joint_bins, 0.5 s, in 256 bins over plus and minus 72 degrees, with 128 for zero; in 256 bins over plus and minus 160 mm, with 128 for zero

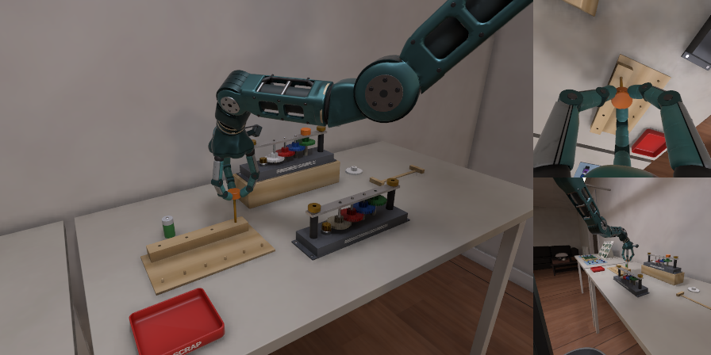R joints -39 35 58 -28 -64 -133, 533 302 911, 0 0 -100, -100 4 0, 21, tips 0 -18 151, 15 9 151, -18 10 151. Torso joints 785. Base. Camera -151 546 1257, 83 -39 -40, -44 -90 -3

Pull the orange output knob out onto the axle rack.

128 128 127 128 129 129 10 129 116 135 148 134 144 108 138 146 128 128 128 128
